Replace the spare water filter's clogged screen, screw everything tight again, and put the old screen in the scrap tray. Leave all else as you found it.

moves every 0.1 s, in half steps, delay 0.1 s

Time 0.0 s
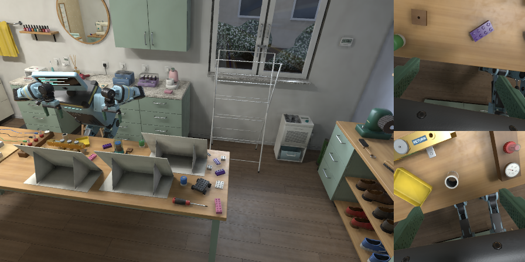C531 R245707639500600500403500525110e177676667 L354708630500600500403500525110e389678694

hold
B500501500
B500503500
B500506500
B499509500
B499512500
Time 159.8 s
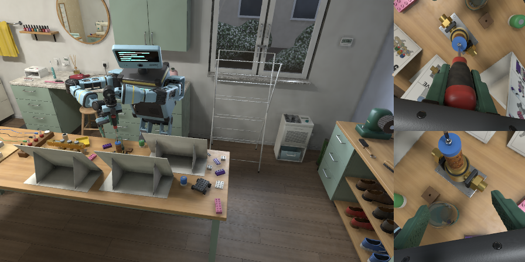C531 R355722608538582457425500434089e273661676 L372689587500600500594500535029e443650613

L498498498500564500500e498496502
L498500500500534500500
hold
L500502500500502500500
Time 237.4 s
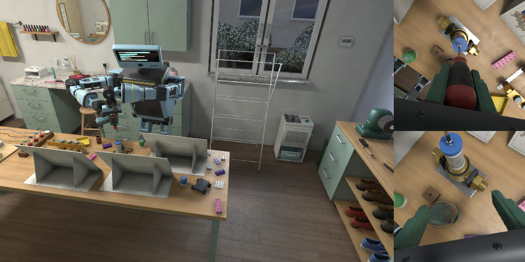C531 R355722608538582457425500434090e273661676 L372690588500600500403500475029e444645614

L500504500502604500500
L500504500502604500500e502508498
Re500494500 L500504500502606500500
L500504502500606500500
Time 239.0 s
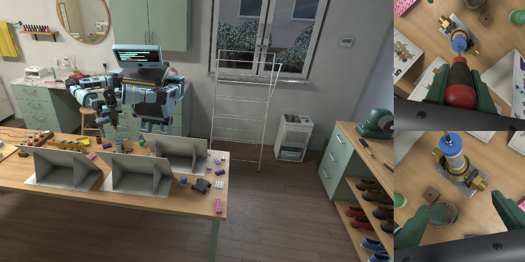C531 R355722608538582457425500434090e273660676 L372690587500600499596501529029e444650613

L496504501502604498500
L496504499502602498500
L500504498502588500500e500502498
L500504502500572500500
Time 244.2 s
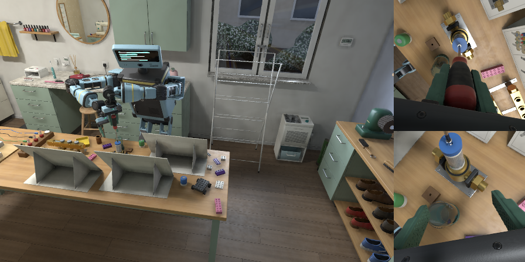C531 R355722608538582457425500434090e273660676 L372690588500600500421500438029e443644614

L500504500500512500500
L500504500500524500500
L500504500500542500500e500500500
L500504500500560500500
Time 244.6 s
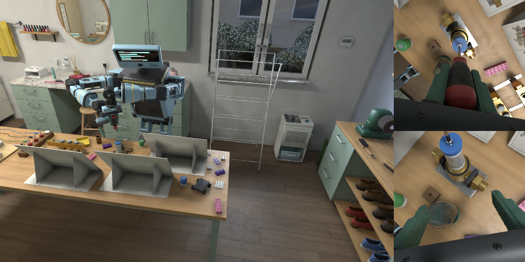C531 R355722608538582457425500434090e273660676 L372690588500600500412500453029e444644614

L500504500500584500500
L500504500500600500500
L500504500500606500500e504506497
L500504500500606500500
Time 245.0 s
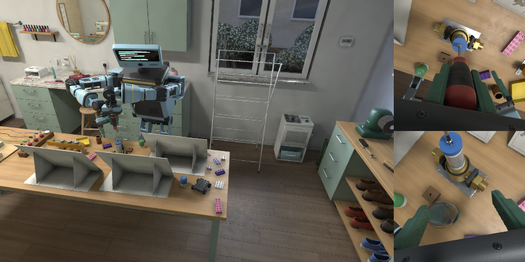C531 R355722608538582457425500434090e273660676 L372690588500600500400500509029e444645614

L501504504498608500500
L500504500500610500500e506506501
L500504498502610500500
L500504498502608500500
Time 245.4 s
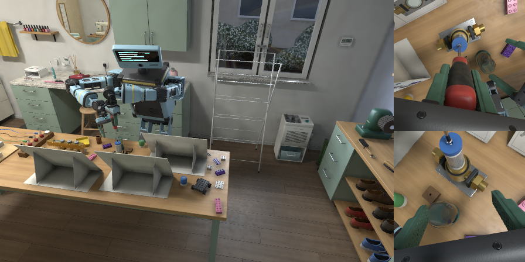C531 R355722608538582457425500434090e273661676 L372690588501600500437501578029e444646614

L502504500500606502500
L502504500500608502500e507506496
L500504498502610500500
L500506498502608500500
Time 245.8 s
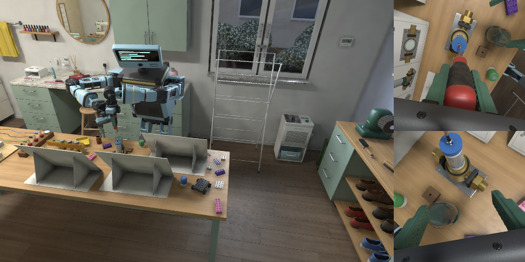C531 R355722608538582457425500434090e273660676 L372690588500600499522501598029e444648613

L500504500500608500500e502506498
L500504502500608500500
L500504498502608500500
L500504500502608500500e498506498
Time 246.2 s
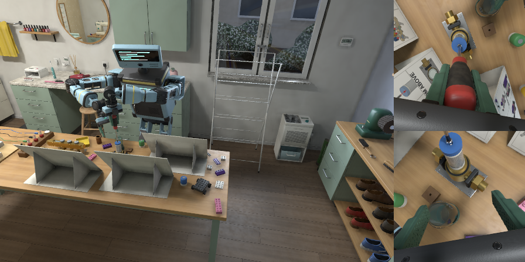C531 R355722608538582457425500434090e273660676 L372690588500600498579501561029e444649613

L500504500502606500500
L498504500502606500500
L496504501502608498500e496504501
L497504505500606498500
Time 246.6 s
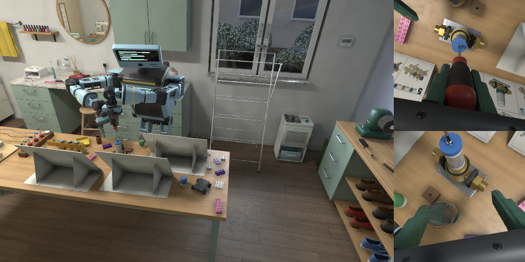C531 R355722608538582457425500434090e273660676 L372690587500600499597500476029e443650613

L500504500502594500500
L500504500502578500500
L500504500502562500500e498500502
L498506502500544498500
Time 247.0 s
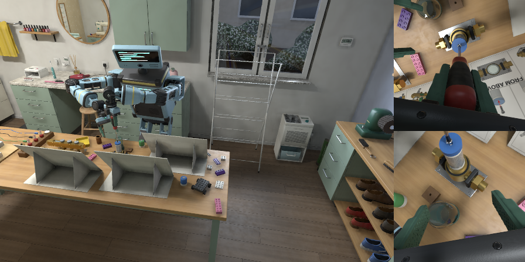C531 R355722608538582457425500434090e273661676 L372690587499600499570500429029e443651613

L498506502500524498500
hold
L502506498502500500500
hold
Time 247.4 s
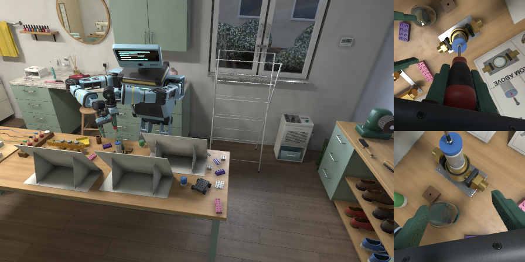C531 R355722608538582457425500434090e273660676 L371690588500600499558499419029e443651613

hold
L502500502500496500500
L500496502
L500492500
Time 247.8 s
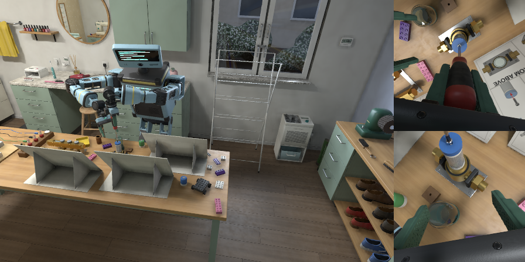C531 R355722608538582457425500434090e273660676 L372690587499600499559500419029e443651613

L498488498502494498500
L500492502500476500500
L502498500500452500500
L504500499500424500500
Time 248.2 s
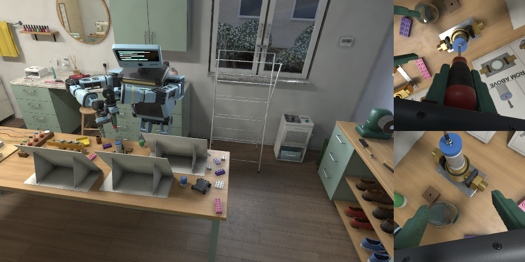C531 R355722608538582457425500434090e273660676 L372689588500600500569500427029e442650613

L502498500500404500500e502492500
L502498500500398500500
L502498502500396500500
L500498502500394500500e504492501
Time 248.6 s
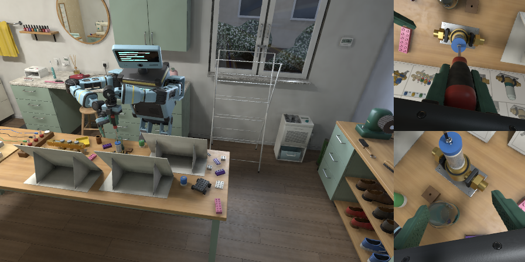C531 R355722608538582457425500434090e273661676 L372689587500600500599500488029e443649613

L502502502500394500500
L502500500500396500500
L500498502500394500500e500492502
L501500504500394500500
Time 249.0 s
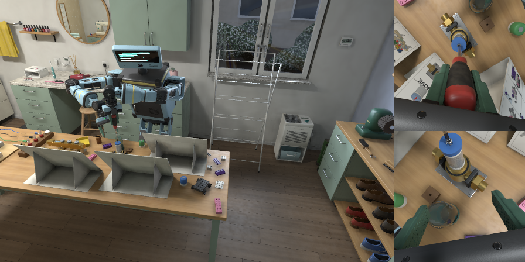C531 R355722608538582457425500434090e272661676 L372688588500600499579500562029e444648613

L501500504500394500500
L500502502500394500500e502496502
L498500502500392500500
L500498502500394502500
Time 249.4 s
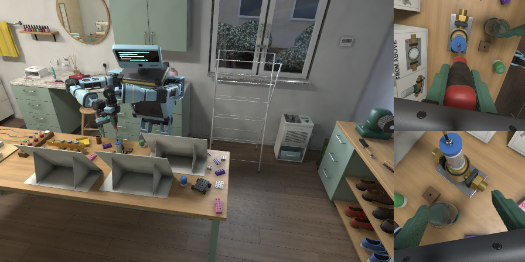C531 R355722608538582457425500434090e273660676 L372688588500600499512501599029e444647613

L500502502500394502500e500494500
L498500500500394500500
L496498501500394500500
L496502499502394500500e499492504
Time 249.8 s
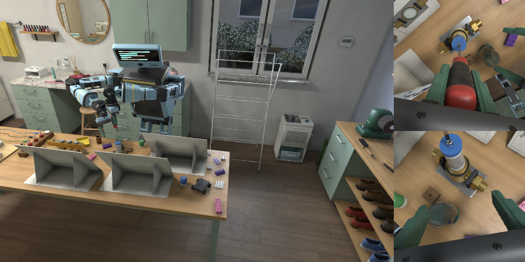C531 R355722608538582457425500434090e273660676 L372689588500600500430501572029e444646614

L496498499500394500500
L498498498500396500500
L500500498500396502500e502492502
L502500498500396502500
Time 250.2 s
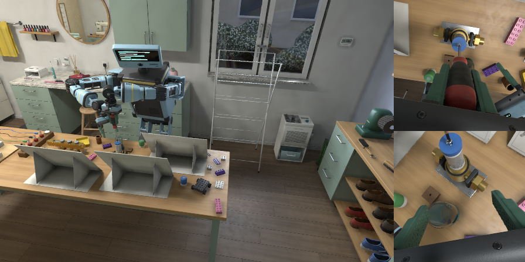C531 R355722608538582457425500434090e273660676 L371689588500600500400500502029e443644614

L500498500500398500500
L498500500500414500500
L498500500500436500500e498490502
L500500500500466500500
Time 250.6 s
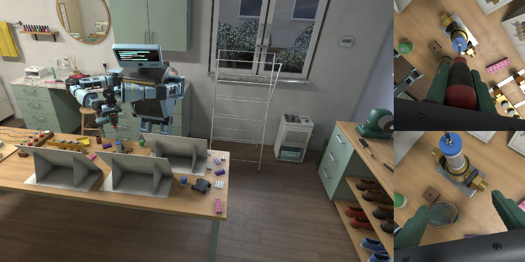C531 R355722608538582457425500434090e273660676 L371689588500600500416500446029e443643615

L500500500500488500500
hold
hold
L500502500
L502504500
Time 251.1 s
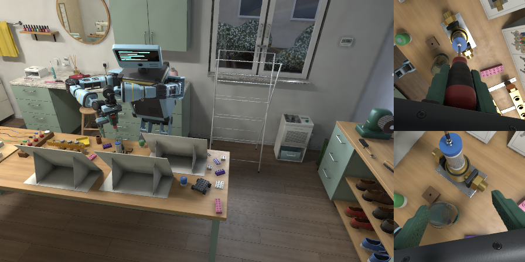C531 R355722608538582457425500434090e273660676 L371689588500600500422500438029e443642615

L502506500
L500508500
L500508500
L500506500500502500500
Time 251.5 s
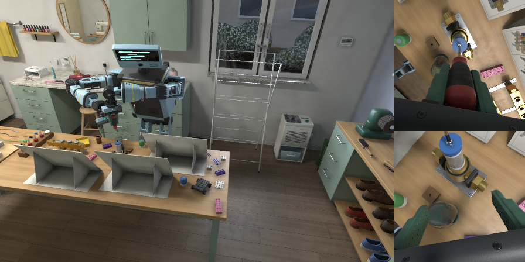C531 R355722608538582457425500434090e273660676 L372690588500600500422500438029e444643615

L500504500500512500500
L500506500500524500500
L500506500500542500500
L500506500500562500500
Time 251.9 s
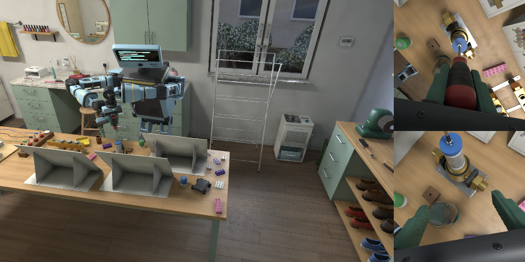C531 R355722608538582457425500434090e273660676 L372690588500600500414500448029e444644614

L500506500500582500500
L500506500500600500500e502506498
L500506500500606500500
L500506500500610500500
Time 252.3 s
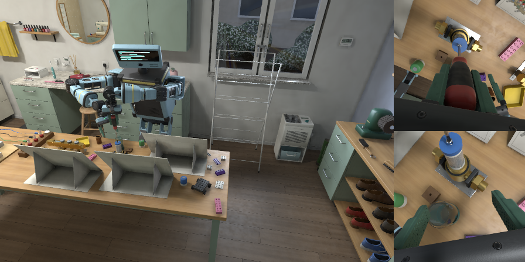C531 R355722608538582457425500434090e273660676 L372690588500600500400500499029e444645614

L500504500500610500500e506508499
L500504500500610500500
L500504500500608500500
L502504500500608502500e505508497
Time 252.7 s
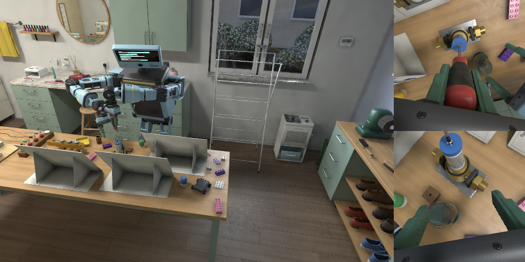C531 R355722608538582457425500434090e273660676 L372690588501600500437501578029e444647614

L502504500500608502500
L500504500500608500500
L500504498502608500500
L500504498502608500500e500504498
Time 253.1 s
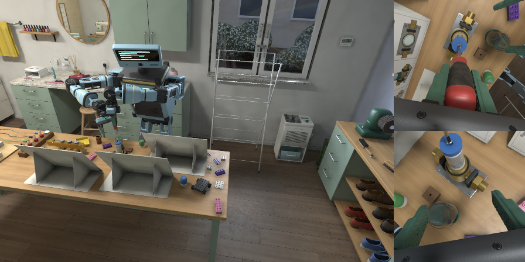C531 R355722608538582457425500434090e273660676 L372690588500600499502501600029e444648613

L500504498502606500500
L500504500500608500500
L498504498502608500500
L500504498502606500500e498504500
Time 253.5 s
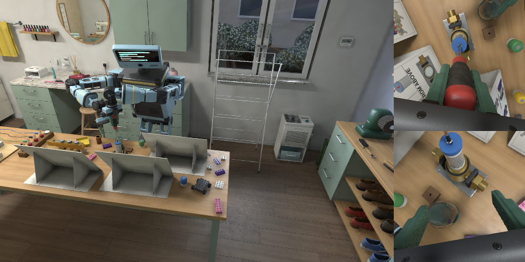C531 R355722608538582457425500434090e273660676 L372690588500600499573501568029e444649613

L498504498502608500500
L498504502500610500500
L498504502500608500500e498504498
L498504500502604500500
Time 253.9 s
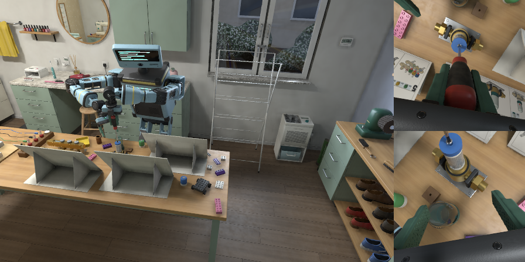C531 R355722608538582457425500434090e273660676 L372690587500600499600500495029e443650613

L500504500502594500500
L500504500502578500500
L496504501502562498500
L498504502500544498500e496498501
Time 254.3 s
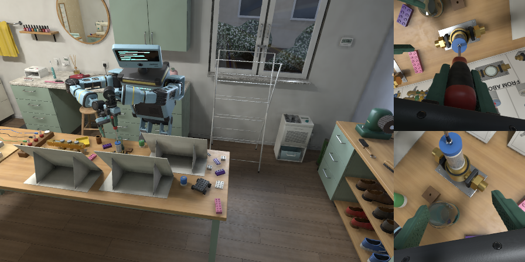C531 R355722608538582457425500434090e273660676 L372690587499600499574500433029e443651613

L500504502500524500500
hold
hold
hold
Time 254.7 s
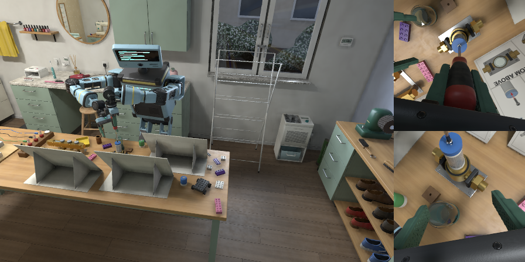C531 R355722608538582457425500434090e273660676 L372690587499600499558500418029e443651613

L502500498502496500500
L502496498
L498492502500496498500
L498490502500494498500
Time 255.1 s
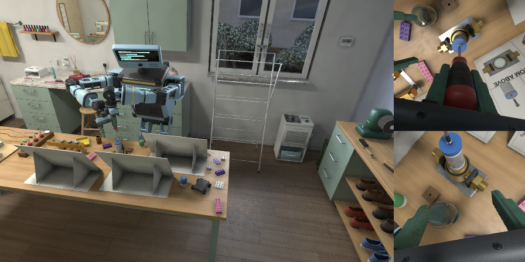C531 R355722608538582457425500434090e273660676 L372690587499600500559501419029e443651613

L500492500500476500500
L502496498500452500500
L502498500500426500500e504494499
L502500500500404500500
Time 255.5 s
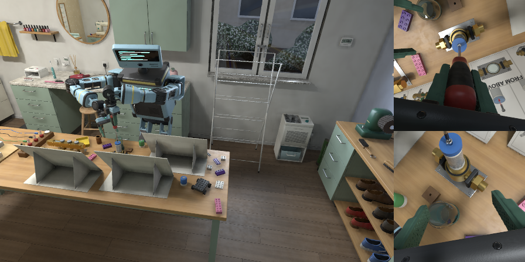C531 R355722608538582457425500434090e273660676 L372689587500600500577500437029e442650613

L502500500500396500500
L500496502498394500500e504492501
L502500502500394500500
L502500502500394500500
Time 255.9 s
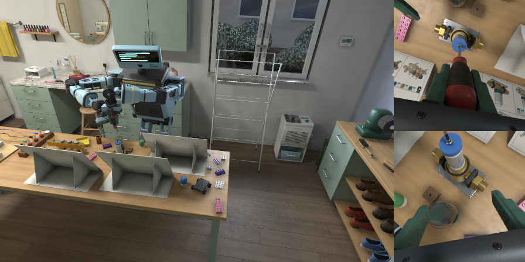C531 R355722608538582457425500434090e272661676 L372689588500600499600500508029e443649613

L501500504500396500500e502494502
L498502502500394500500
L498500502500396500500
L500502500502394500500e503494504
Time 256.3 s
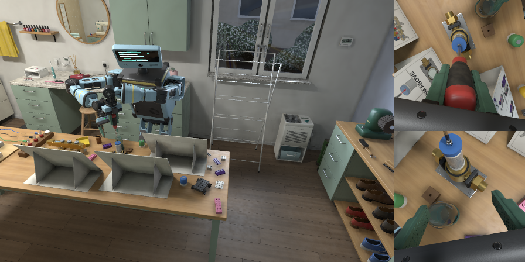C531 R355722608538582457425500434090e273660676 L372689588500600499564500577029e444648613

L502498502500396502500
L500498500500394500500
L498502502500392500500e500494502
L496500503500394500500
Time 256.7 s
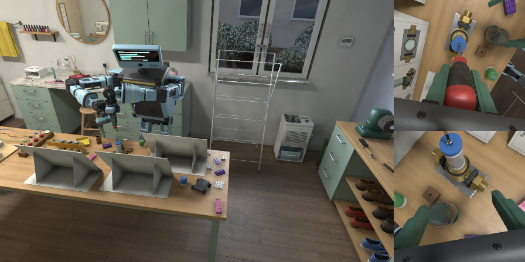C531 R355722608538582457425500434090e273660676 L372689588500600500492500600029e444647614

L498498500500396500500
L498500500500394500500e501492504
L498500500500394500500
L498500500500396500500
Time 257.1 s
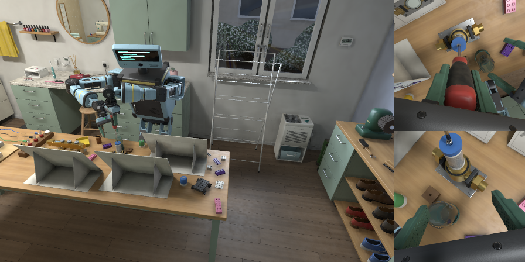C531 R355722608538582457425500434090e273660676 L372689588501600500418501557029e443645614

L502502500500394502500e502492500
L502498498500394502500
L500498498500394500500
L498500500500398500500e496490503
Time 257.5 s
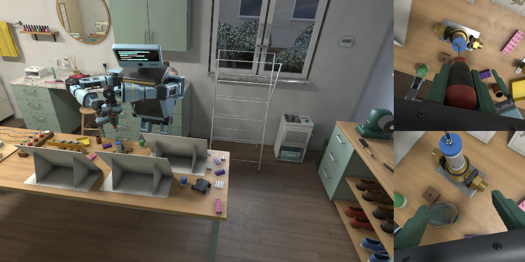C531 R355722608538582457425500434090e273660676 L372689588500600500402500482029e443644615

L498500500498416500500
L500498500498436500500
L500500500500464500500
hold
